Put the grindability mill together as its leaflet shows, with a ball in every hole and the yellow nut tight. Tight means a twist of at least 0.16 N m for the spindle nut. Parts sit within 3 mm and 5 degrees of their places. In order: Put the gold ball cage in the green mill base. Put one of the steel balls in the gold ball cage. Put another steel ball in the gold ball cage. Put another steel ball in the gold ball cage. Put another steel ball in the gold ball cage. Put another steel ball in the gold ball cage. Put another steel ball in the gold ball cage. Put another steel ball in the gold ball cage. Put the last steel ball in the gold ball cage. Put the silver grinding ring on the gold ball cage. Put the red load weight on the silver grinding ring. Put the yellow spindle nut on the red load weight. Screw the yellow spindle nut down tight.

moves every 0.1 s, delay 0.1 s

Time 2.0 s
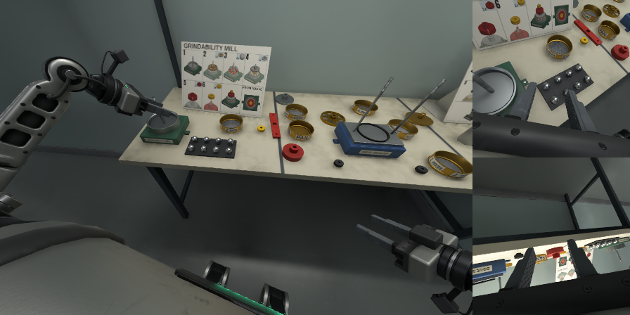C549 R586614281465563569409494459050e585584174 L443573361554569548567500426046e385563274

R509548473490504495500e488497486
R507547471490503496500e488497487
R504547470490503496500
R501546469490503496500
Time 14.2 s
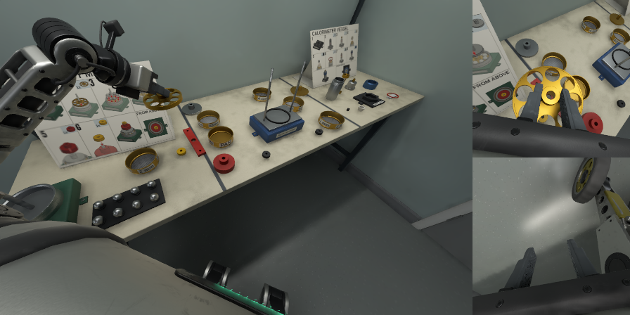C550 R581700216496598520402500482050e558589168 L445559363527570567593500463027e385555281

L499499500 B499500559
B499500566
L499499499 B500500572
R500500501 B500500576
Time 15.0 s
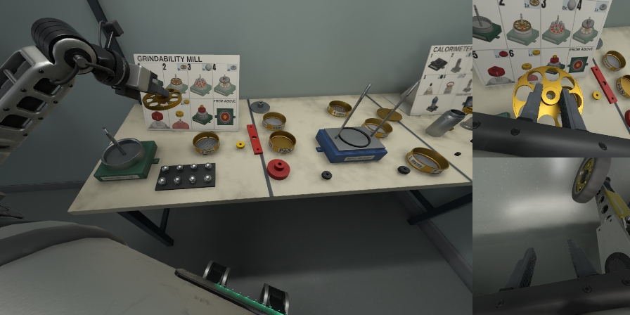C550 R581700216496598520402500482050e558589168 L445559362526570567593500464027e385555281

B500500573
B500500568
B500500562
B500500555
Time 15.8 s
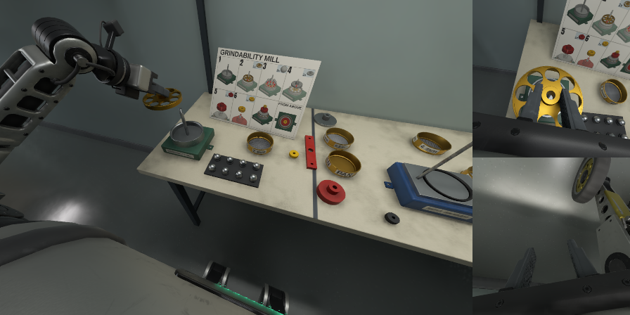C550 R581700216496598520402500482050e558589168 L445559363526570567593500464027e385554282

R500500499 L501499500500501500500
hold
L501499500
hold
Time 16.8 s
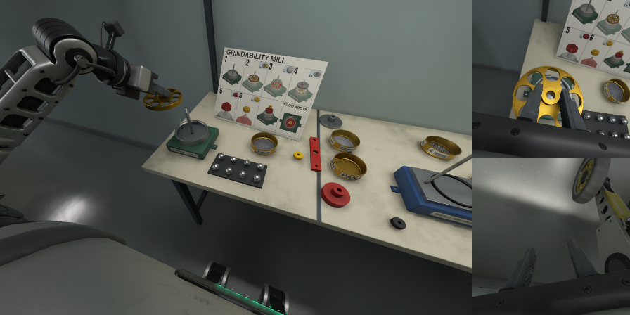C550 R581700215496598520402500482050e558589168 L446561360527570566593500463027e385557279

L502516474
L501513479500499500500
L501508486
L501504493
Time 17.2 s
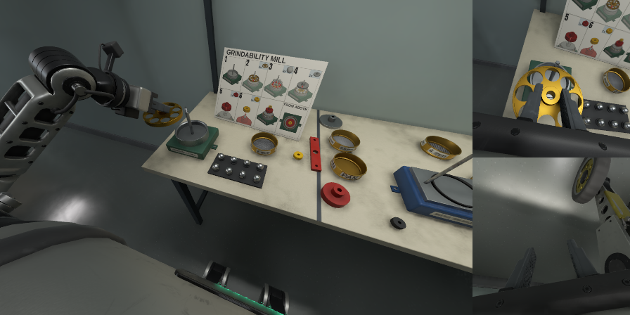C549 R581700216496598520402500482050e558589168 L446567351526569567593500464027e386566272

hold
hold
hold
L505499509
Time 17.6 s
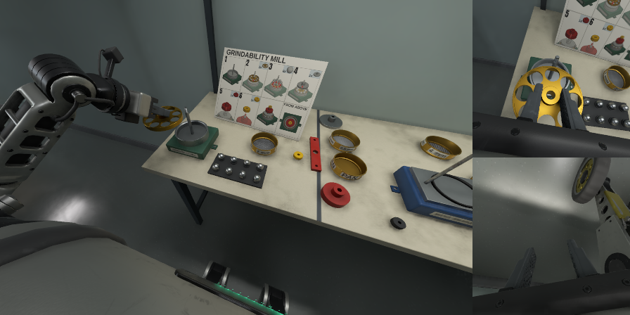C550 R581700215496598520402500482050e558589168 L446568350526570567593500464027e386566271

L510500520
L514500531
L516500537e509486534
L516499537
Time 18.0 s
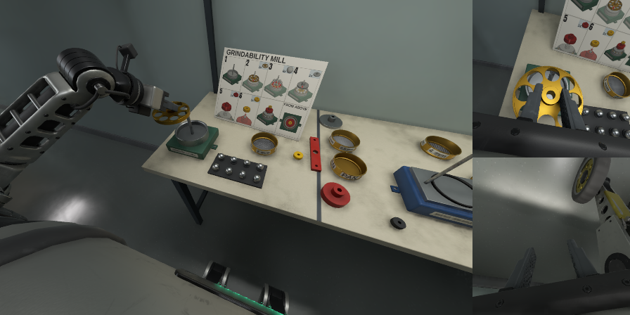C549 R581700216496598520402500482050e558589168 L452568362526570566593500464027e387559283

L515500532
L511503522
L507507512
L503509505
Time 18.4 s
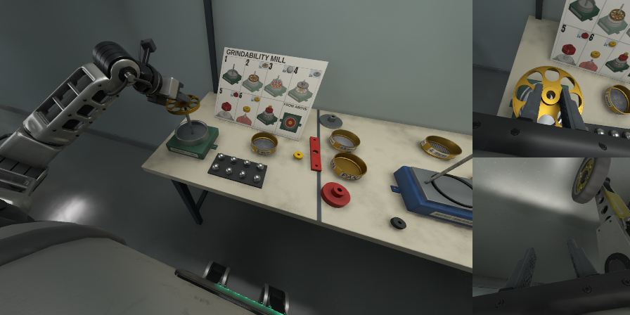C550 R581700215496598520402500482050e558589168 L457570372526570567593500464027e394562291

L501511501500501500500
L500512499
L500512499
L500513500
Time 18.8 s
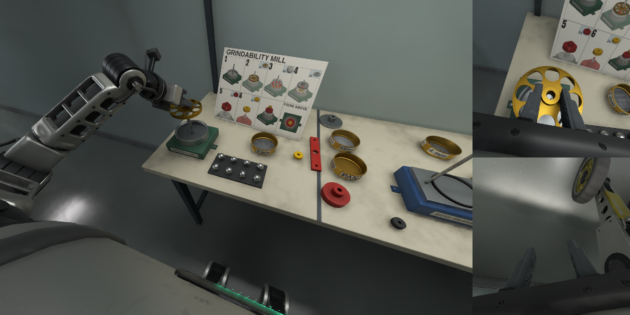C550 R581700215496598520402500482050e558589168 L457575372527570566593500463027e394564289

L500515500
L500519499
L500524499
L501527499
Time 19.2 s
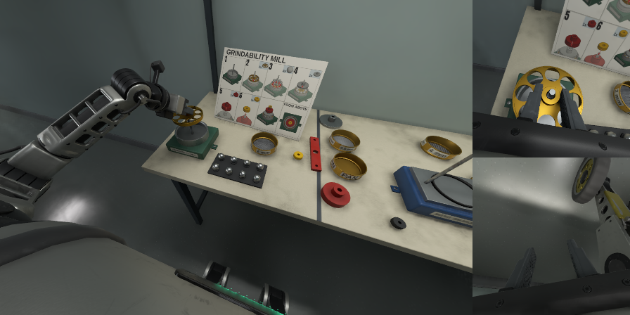C550 R581700215496598520402500482050e558589168 L457584373527570566593500463027e394567286

L501527499
L500526499
L500525499
L500519499
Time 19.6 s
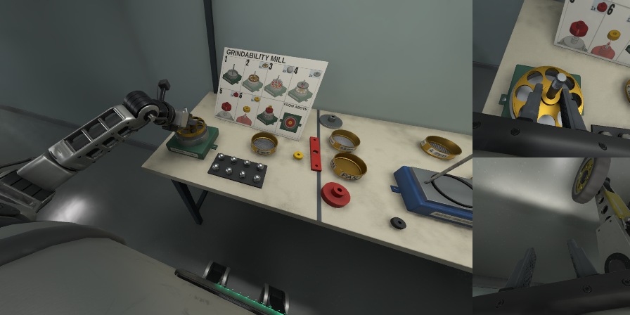C550 R581700215496598520402500482050e558589168 L457596372527570567593500463027e395571283

L501512499
L501509499
L500508499
hold
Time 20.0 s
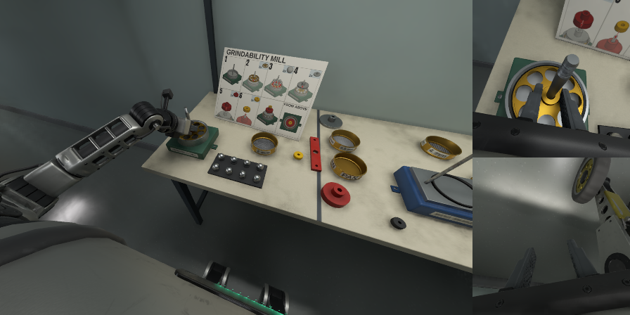C550 R581700215496598520402500482050e558589168 L457601372527570567593500463027e395572282

L501500499
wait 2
L501501499500500500515
hold
L500500500
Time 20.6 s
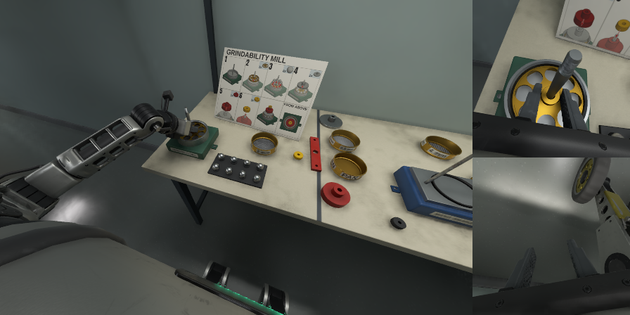C549 R581700216496598520402500482050e558589168 L457601372527569567593500463042e395573282

hold
L498497497
L496490490
L494484484
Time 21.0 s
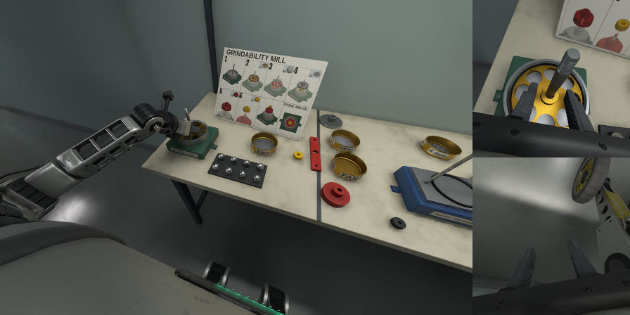C550 R581700215496598520402500482050e558589168 L456600371527570567593500463042e394571281

L495481480
L501484480499502500500
L512493481498505501500
L525501481498509502497
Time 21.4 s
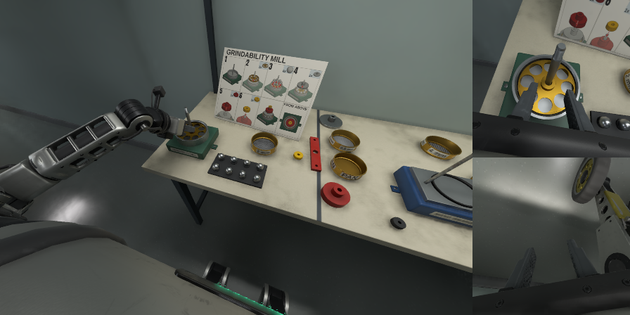C549 R581700216496598520402500482050e558589168 L456593363528570566592500461042e389566278

L536507479497512502500
L543510478496513501500
L545512477496514502500
L542514478497514502500
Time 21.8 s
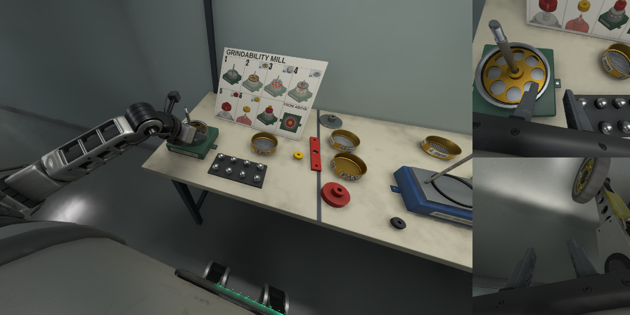C549 R581700216496598520402500482050e558589168 L472597354537574556584500446039e396572282

L534517482497511501500
L523518488498507501500
L512517494
L504512498500501500500
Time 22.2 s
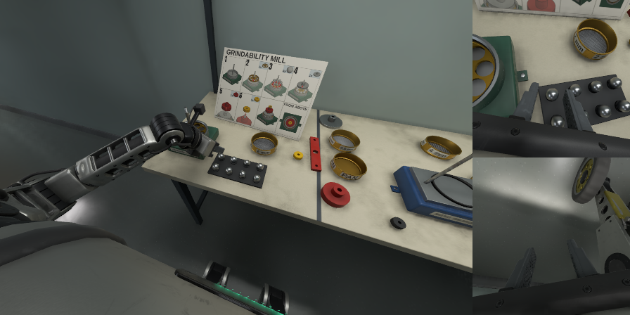C549 R581700215496598520402500482050e558589168 L485604347542577548575500434039e402578284

L500506499
hold
L500500500
hold
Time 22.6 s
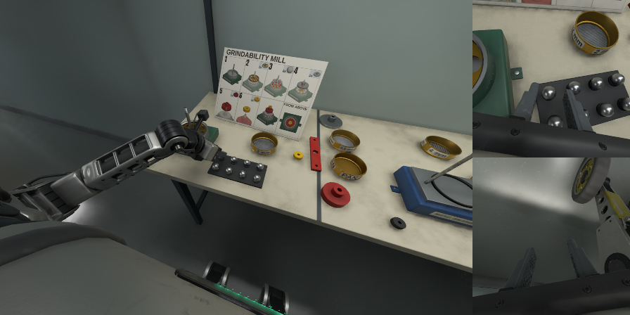C549 R581700216496598520402500482050e558589168 L485606346543577548575500434039e401578283

Le496494503
Le491483510
Le488475514
Le489474515
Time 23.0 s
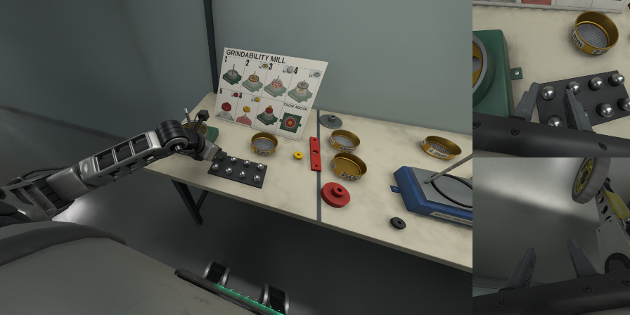C549 R581700215496598520402500482050e558589168 L486606346542577548575500434039e398572287

Le491475514
Le493476513
Le494477512
Le496479511
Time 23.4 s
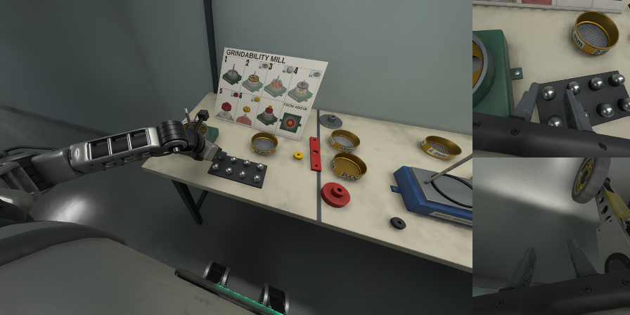C549 R581700216496598520402500482050e558589168 L485606346542577548575500434039e395562293

Le497480510
Le498481509
Le499482509
Le499483508
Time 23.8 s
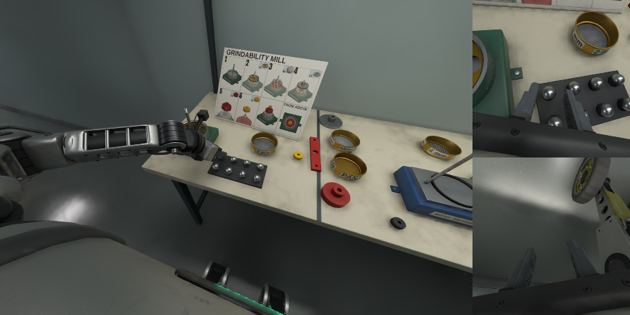C549 R581700216496598520402500482050e558589168 L485606346542577548575500434039e394553297

Le500485507
hold
hold
hold
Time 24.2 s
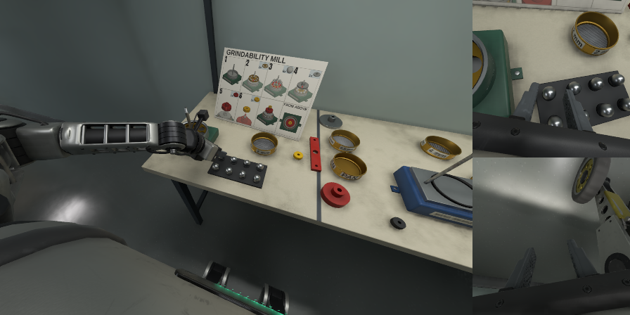C549 R581700215496598520402500482050e558589168 L485606346542577548575500434039e394550299

L503507502
L505514505e506505505
L504515504
L503511502
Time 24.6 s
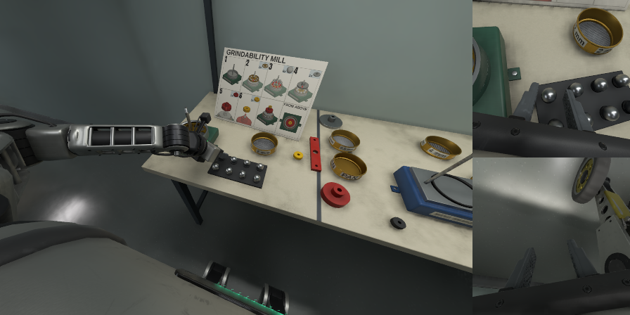C550 R581700216496598520402500482050e558589168 L487611348543577548575500434039e397551300

L501510501
L500508501
L500505500
hold
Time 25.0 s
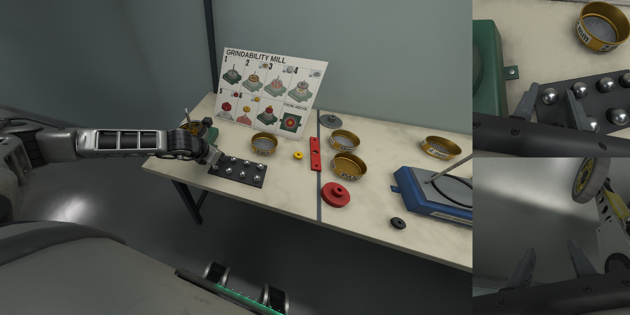C549 R581700216496598520402500482050e558589168 L487614348543577548575500434039e397553300

hold
L500500500500500500477
hold
hold
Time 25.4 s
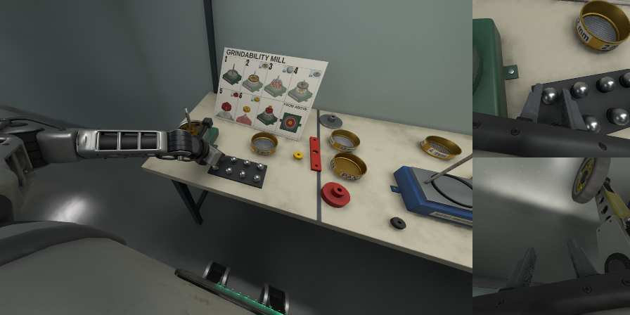C549 R581700215496598520402500482050e558589168 L487614348543577548575500434024e397553300

hold
L500498500
L500490501500497500500
L499481502499494500500
L496475505499490500500
